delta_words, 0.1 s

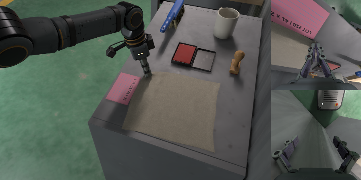R 49 487 -116, 0 100 0, -39 0 92, 106. L 25 581 591, 24 97 5, -17 -1 98, 2. Camera 602, -2 75 66, 100 3 0

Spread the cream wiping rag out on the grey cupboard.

R right 0 tipaway 0 L left 1 up 2 away 3 tipaway 0 close 2
